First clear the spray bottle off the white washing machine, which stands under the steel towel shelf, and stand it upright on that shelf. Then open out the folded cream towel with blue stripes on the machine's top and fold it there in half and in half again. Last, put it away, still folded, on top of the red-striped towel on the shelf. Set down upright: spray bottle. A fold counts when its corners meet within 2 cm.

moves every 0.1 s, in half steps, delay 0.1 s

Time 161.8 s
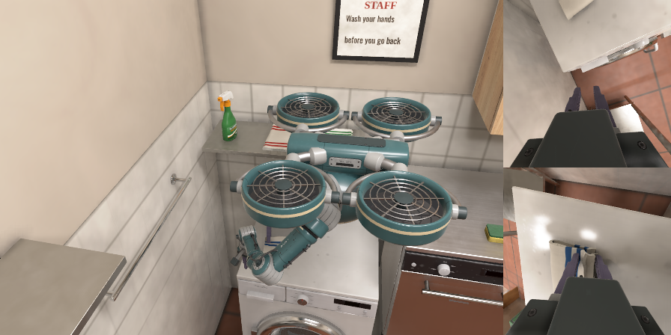C535 R500844591496593464510537593031e541763582 L480816523499598518585511448025e498745460

R502502501495500502490
R502504505493500501495
R502504505493500501500
hold
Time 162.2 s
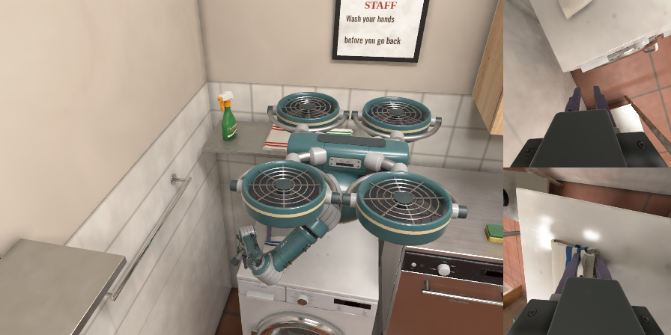C535 R500845592496591459510541591022e540762585 L480816523499598519585511448025e498745460

R501502498500500500509
hold
hold
hold
hold
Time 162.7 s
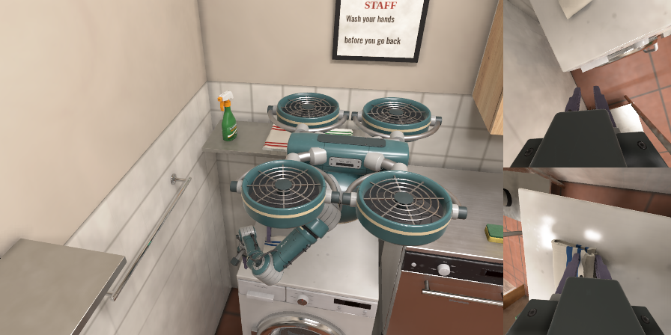C535 R500844591496591459510542590030e540762585 L480816523499598518585511448025e498745460

R502502505
R502500505
R503498504
hold
hold
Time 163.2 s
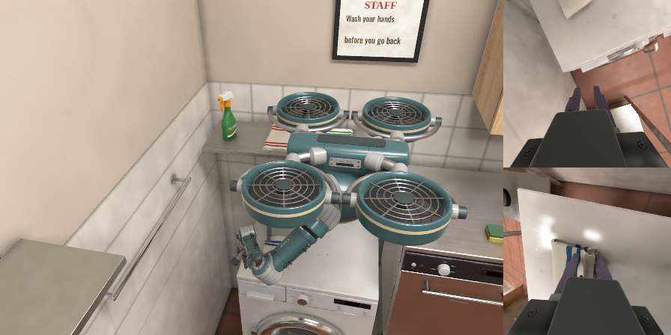C535 R501844591496591459510541591031e541763585 L480816523499598518585511448025e498745460

hold
hold
R500498500
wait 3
R500498500504500500504
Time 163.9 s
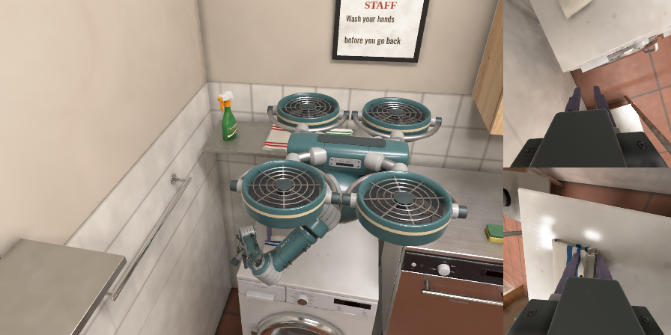C535 R501844591496591459510541591031e541763584 L480816523499598518585511448025e498745460

R498496499507500499507
R499494497510500499500
R500490500510500499511
R504482502508500498500
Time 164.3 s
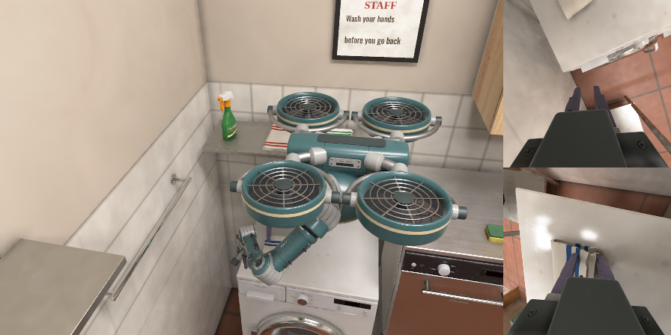C535 R501842591496594465510535593042e542764580 L480816523499598518585511448025e498745460

R504476505507500499500
R505474503
R506474501
R504482502
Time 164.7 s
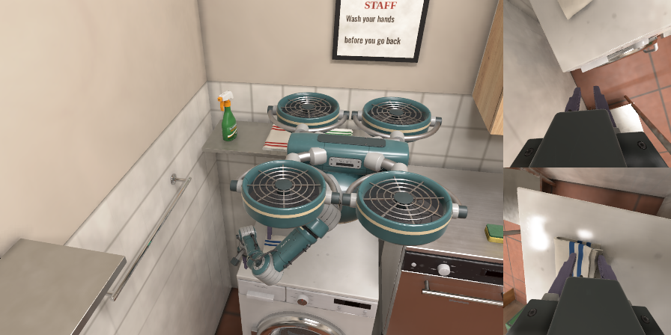C535 R501837592496595468510532594042e545765577 L480816523499598518585511448025e498745460

hold
hold
hold
R500506504508500498491
R499514506515500497500
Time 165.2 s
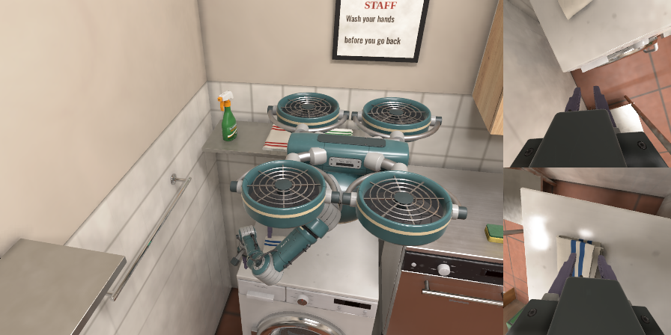C535 R502836592497595468510532594042e545765577 L480816523499598518585511448025e498745460

R502522505522500498500
R502526505522500498500
R501526503514500499500
R498522499
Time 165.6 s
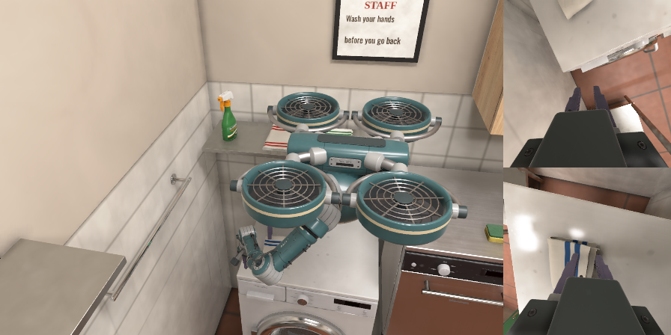C535 R502840593498598480510520597033e546765574 L480816523499598518585511448025e498745460

R498516499
R499512497
hold
R501504498
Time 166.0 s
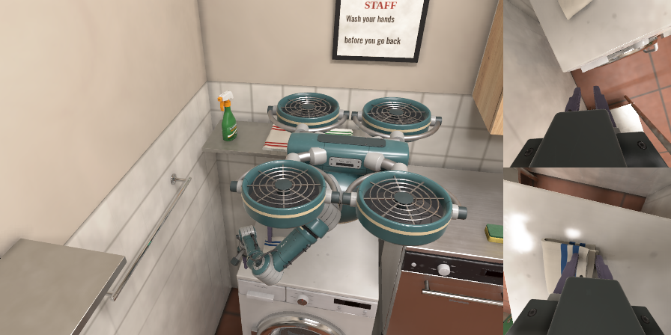C535 R502844593498598482510518598033e546765574 L480816523499598518585511448025e498745460

hold
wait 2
R499500497500500500493
R500500496497500501490
R499502493495500502500
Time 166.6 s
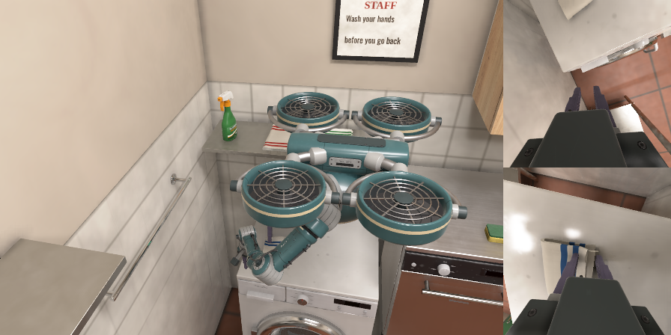C535 R502844593498598482510518598033e546765574 L480816523499598518585511448025e498745460

R501502494493500501500
R500502496491500500492
R498500495490500501500
hold
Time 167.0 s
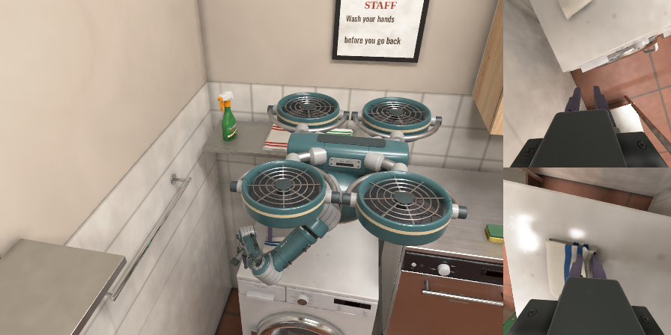C535 R502844591498597476510524596017e545765576 L480816523499598518585511448025e498745460

hold
hold
R499500497505500498492
R500496496510500499492
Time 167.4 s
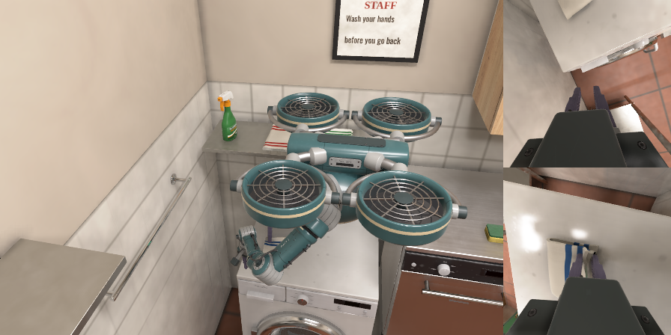C535 R501844591497597476510524597010e545765576 L480816523499598518585511448025e498745460

R501496494515500497495
R500496491517500498495
R499498493512500500495
R499500497504500500500
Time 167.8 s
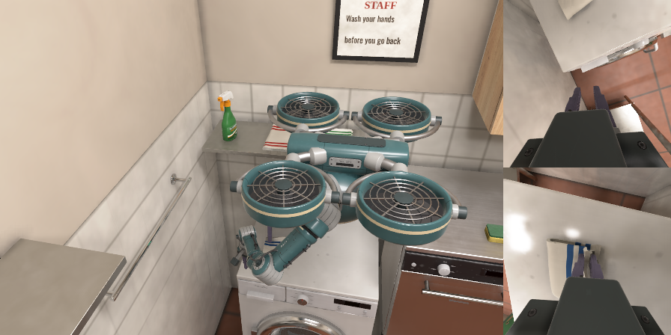C535 R501843590498599486510514598010e547765571 L480816523499598518585511448025e498745460

hold
hold
R500500500
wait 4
R500492500
R501486498e510504503
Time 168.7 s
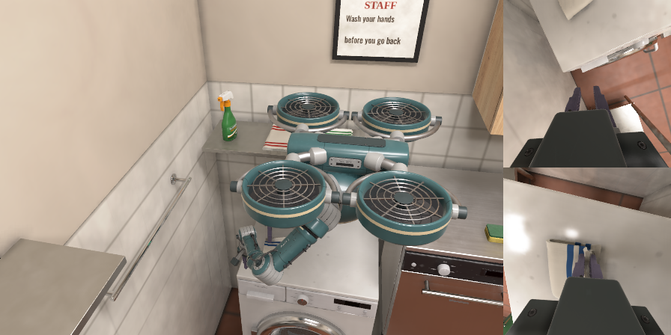C535 R501843590498599486510514598009e547765571 L480816523499598518585511448025e498745460

R501482498e513504505
R501482498e511504506
R500488500
hold
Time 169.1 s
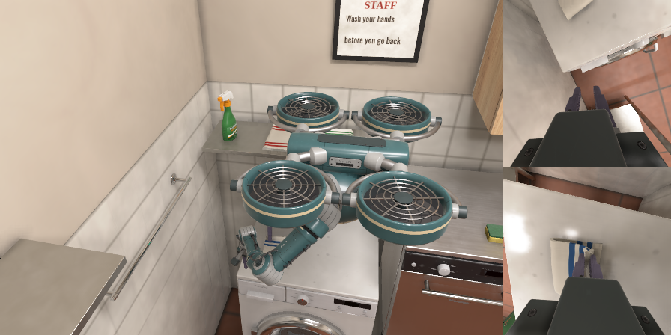C535 R501839589498599486510514598009e549766571 L480816523499598518585511448025e498745460

hold
hold
R499506502
R499512502
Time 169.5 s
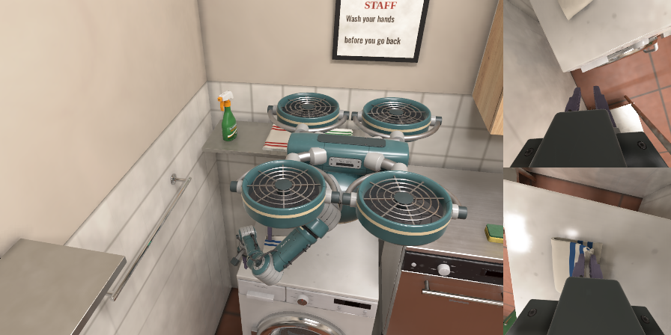C535 R501840590499599486510514598009e549766571 L480816523499598518585511448025e498745460

R499518502
R500518500
R500514500
R502508501500500500510
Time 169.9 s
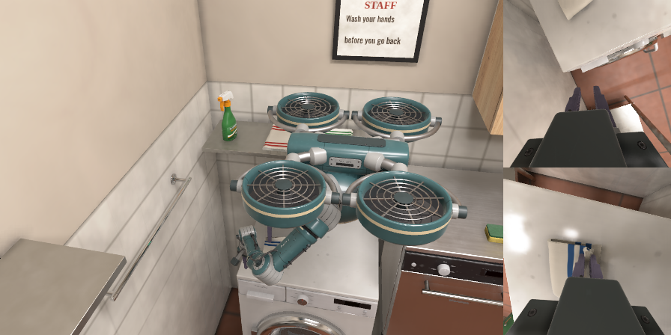C535 R501843590498599486510514598009e548766572 L480816523499598518585511448025e498745460

R502506501493500501509
R501504503486500501514
R500504504486500501500
R501504507488500500514
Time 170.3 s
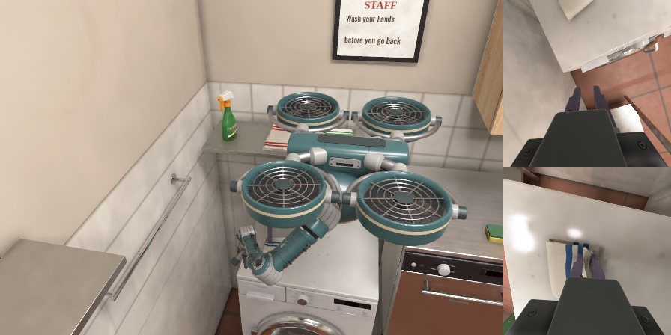C535 R501844590498598480510520597017e548766575 L480816523499598518585511448025e498745460

R501504507496500500500
R501502507502500501505
R501502507507500499500
R501500507509500500500
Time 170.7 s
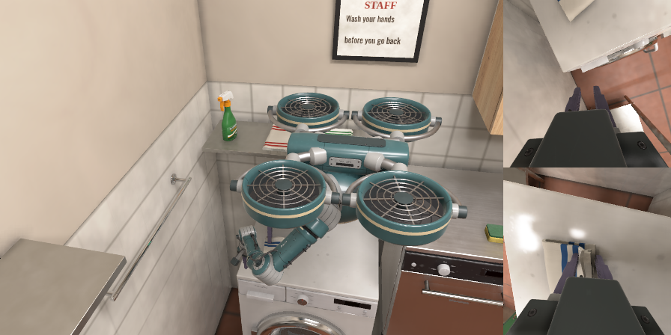C535 R502844592498598478510522597033e547765577 L480816523499598518585511448025e498745460

R501500507507500499500
R502500505505500498500
R501496503
R501490503
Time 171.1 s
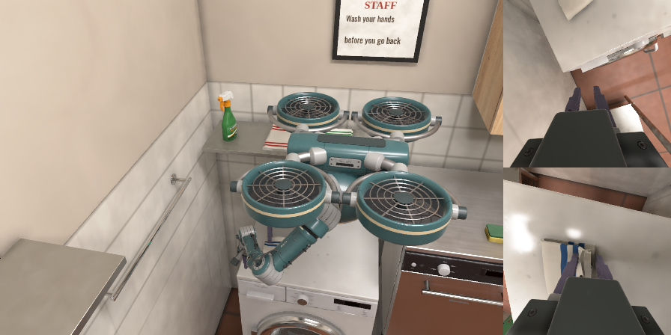C535 R502844593499598482510518598033e547765576 L480816523499598518585511448025e498745460

R500482500497500501500
R500474500492500502500
R504470500490500501500
R508470502490500501500
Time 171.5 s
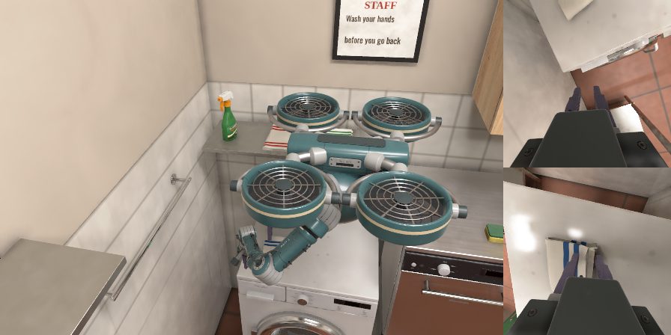C535 R502840593498598479510521597033e548766576 L480816523499598518585511448025e498745460

R506480501
hold
hold
hold
R497504501503506499489
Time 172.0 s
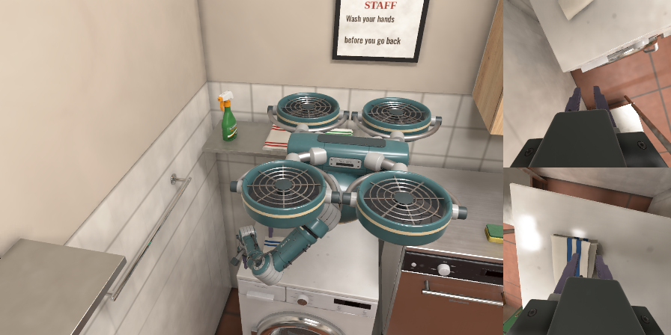C535 R503837593497597476510524596033e549766576 L480816523499598518585511448025e498745460

R496508500504514497500
R492514498505526498500
R489518499507530499500
R492520498507524499500
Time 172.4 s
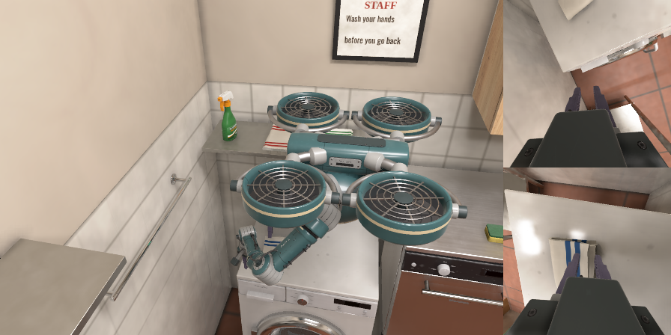C535 R502839593495598479522521595022e548766574 L480816523499598518585511448025e498745460

R494518499505512498500
R496518498
R498516499500502500500
R501514498
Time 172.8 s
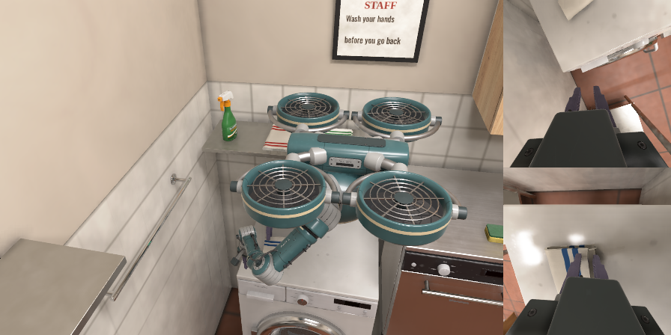C535 R501842593495598482530518594022e547766574 L480816523499598518585511448025e498745460

R500510500
R500506500
hold
R501502498
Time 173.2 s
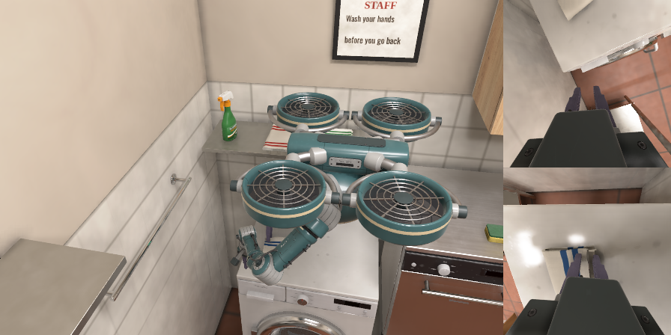C535 R500844593494598482531519593022e547765574 L480816523499598518585511448025e498745460

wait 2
R500502500499500502495
R501502503497500501500
hold
R502502501497500501493
R502502501496500503500
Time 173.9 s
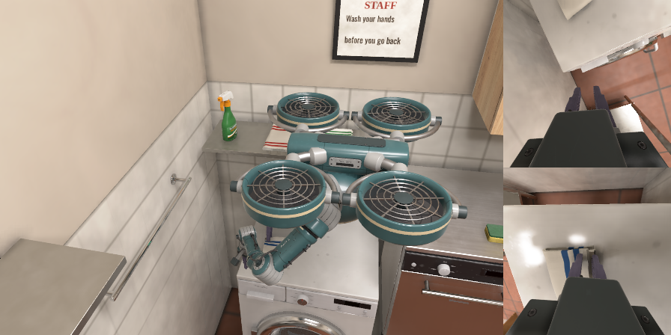C535 R500844593494598481530520593014e547765575 L480816523499598518585511448025e498745460

R501502503495500502500
hold
R502500501497500501497
R504502502495500502496
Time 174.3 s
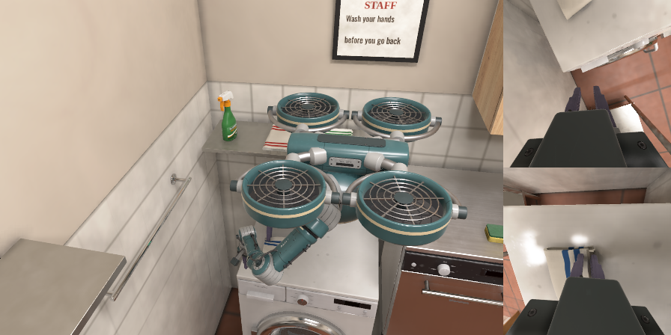C535 R500844593493597478530523592011e547765576 L480816523499598518585511448025e498745460

R504502502492500502500
R502502501495500502503
hold
hold
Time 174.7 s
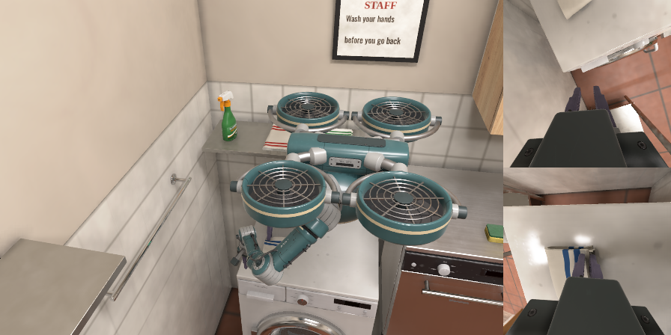C535 R501844594492596474530527592009e547765578 L480816523499598518585511448025e498745460

hold
hold
hold
R502500501509500496500
R502498501520500493500
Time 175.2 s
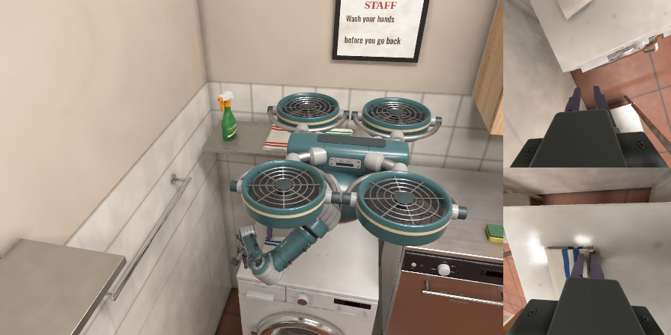C535 R501844594492597476530525592012e547765577 L480816523499598518585511448025e498745460

R500496500527498492500
R500498500524500493494
R499498497516500495494
R499500497506500497494
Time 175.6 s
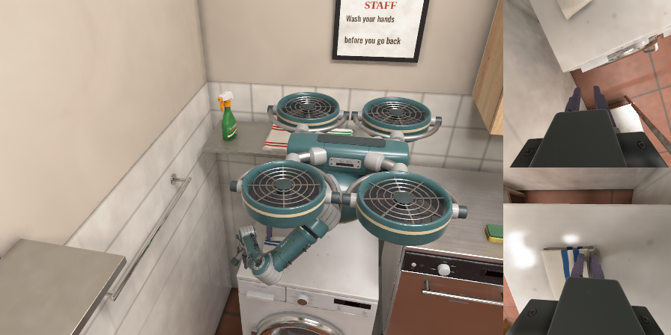C535 R501843594497600491531509595010e548766572 L480816523499598518585511448025e498745460

R498500495501500498495
R498500495
hold
hold
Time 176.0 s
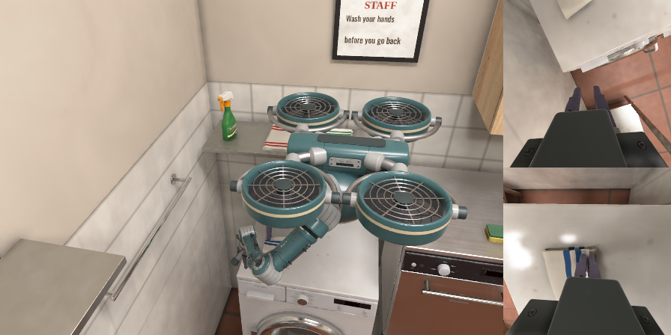C535 R500843593498600492531509595003e548765571 L480816523499598518585511448025e498745460

R500496500
R501492498
R501490498
R500490500
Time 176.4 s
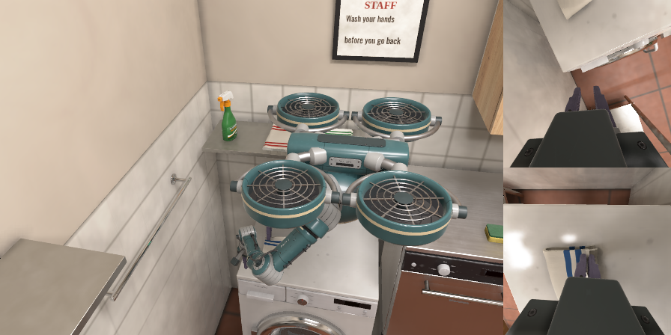C535 R501842592497600492531509595003e548765571 L480816523499598518585511448025e498745460

hold
hold
hold
R501500503
R503500506
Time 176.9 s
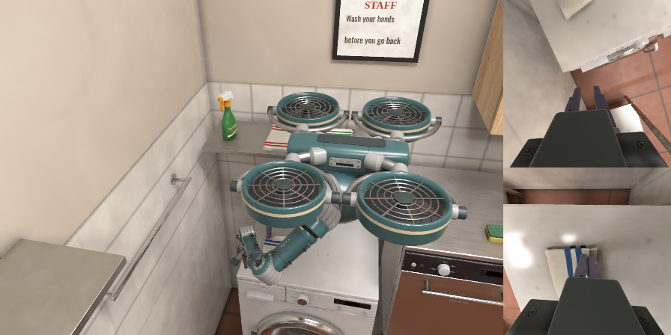C535 R500841593498600492531509595003e548766571 L480816523499598518585511448025e498745460

R504500509
R504500509
R502500508
R502500508
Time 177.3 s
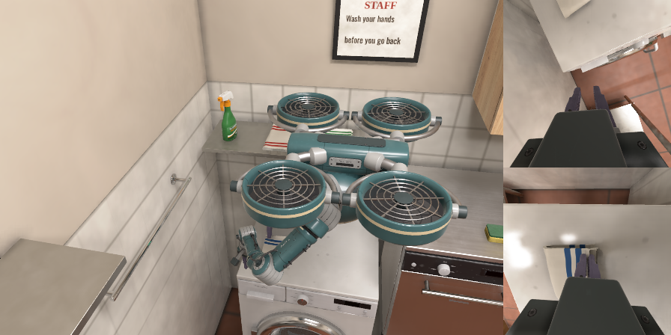C535 R501841594498600492531509595003e548766571 L480816523499598518585511448025e498745460

hold
hold
hold
R500504500
R500510500
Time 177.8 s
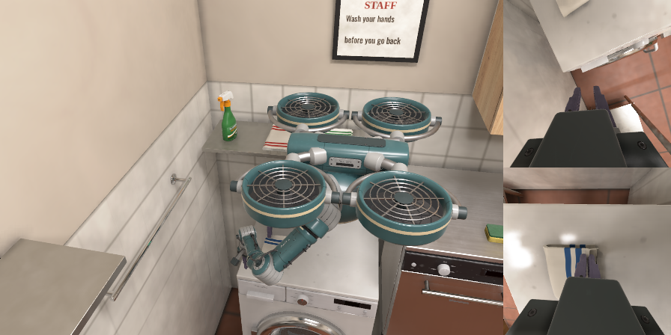C535 R501841595498600492531509595003e548766572 L480816523499598518585511448025e498745460

R500512500
R500510500500500500514
R501506503
R502504505500500500523
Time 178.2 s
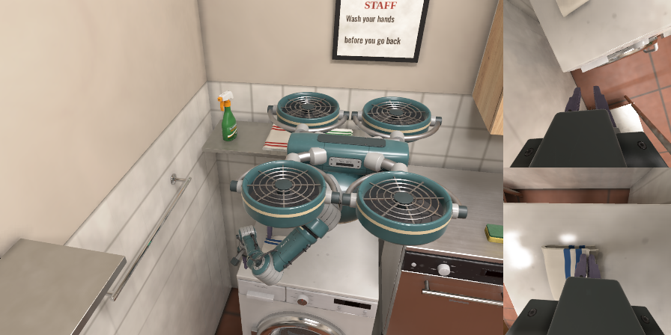C535 R501843595498600492531509595004e548766573 L480816523499598518585511448025e498745460

R502502508502500501500
R502502508504500500512
R504502509505500498500
R504500509504500497507
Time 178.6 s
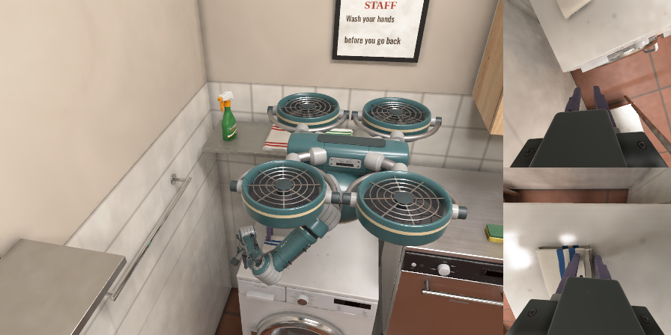C535 R502843596497600493531508595029e548766573 L480816523499598518585511448025e498745460

R502494508500500500500
R502488505494500503508
R502482501486500504500
R501478498484500505500
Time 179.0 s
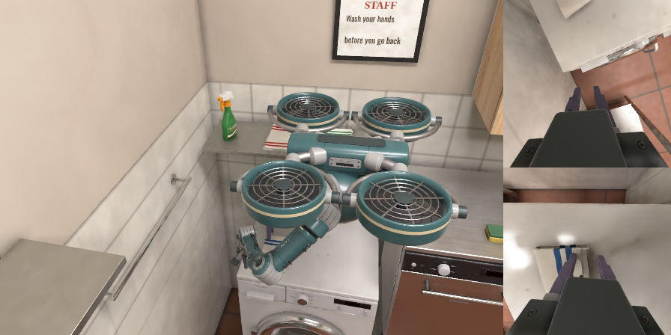C535 R502842598497600492531509595044e549766574 L480816523499598518585511448025e498745460

R505472496481500506500
R512472495483500507500
R514482496488500505500
hold
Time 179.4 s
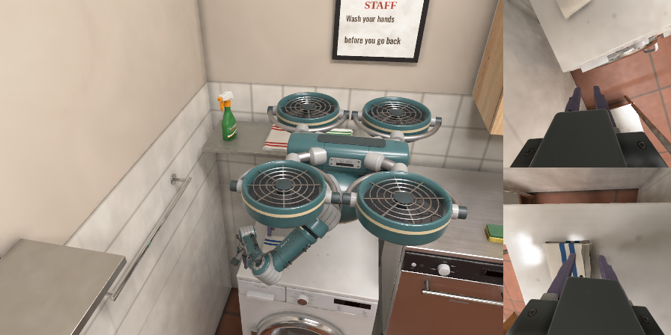C535 R504837597493598480530521593044e551767575 L480816523499598519585511448025e498745460

hold
hold
hold
Re507502515
Re517504527
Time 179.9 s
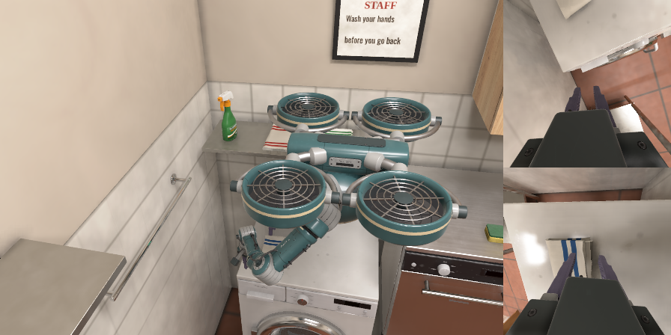C535 R504836597493597479530522593044e551767576 L480816523499598518585511448025e498745460

R500500500e526504539
R498502499501502498476e530504541
R499504493506506494500e518504521
R488506484512514495500
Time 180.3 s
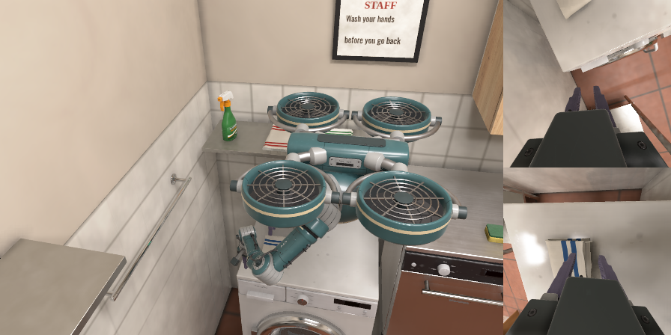C535 R504837597494598480531521593044e555767581 L480816523499598519585511448025e498745460

R482508479518520492500
R479510475522524489500
R480510473525526488500
R484512480521522491500
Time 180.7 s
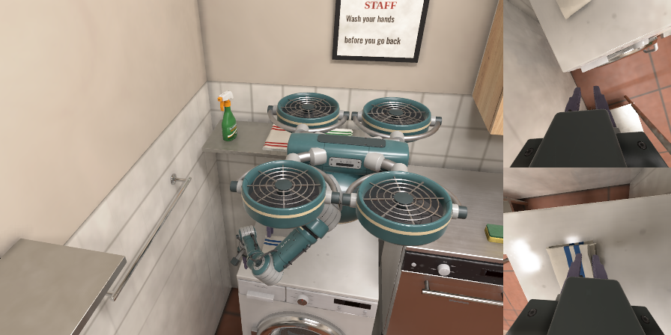C535 R501838593497600491543510590020e553767576 L480816523499598518585511448025e498745460

R492516489
R498518499
R502520501
R501518503
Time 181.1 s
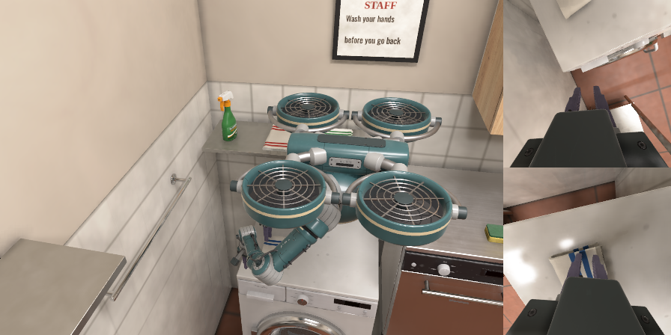C535 R499841591501600500551499586020e549766573 L480816523499598518585511448025e498745460

R501514503
R501510503
hold
hold
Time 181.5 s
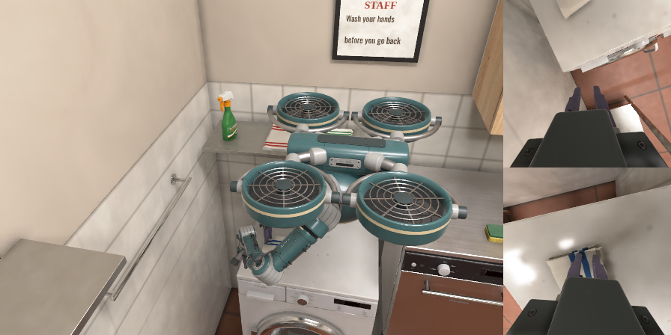C535 R499844591500600500551500586020e549766573 L480816523499598518585511448025e498745460

hold
R502504501502500501494
R503504504
hold
R504502502501500498490
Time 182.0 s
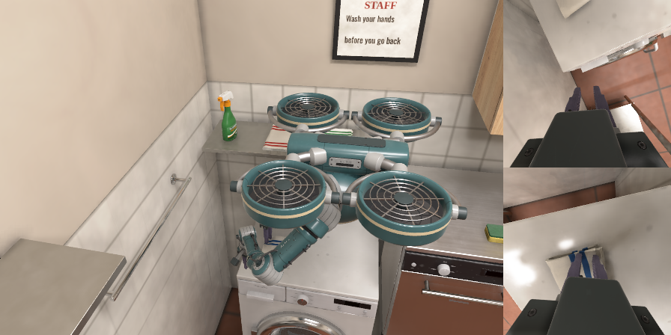C535 R499844592500600501551499586015e549766573 L480816523499598518585511448025e498745460

R504504502
R504504502
hold
hold
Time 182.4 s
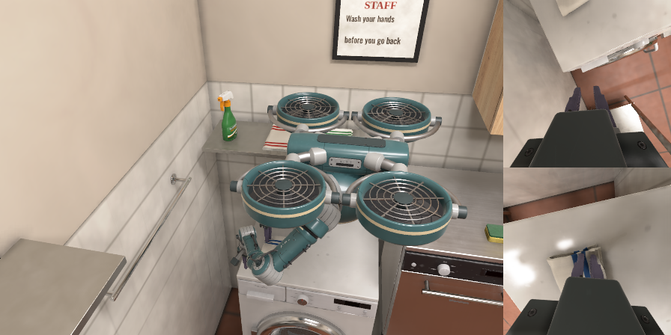C535 R500844592500600501551499586011e549766574 L480816523499598518585511448025e498745460

hold
R504502500505500496500
R504502500510500494500
R503502499511500492500
R503502499508500493506
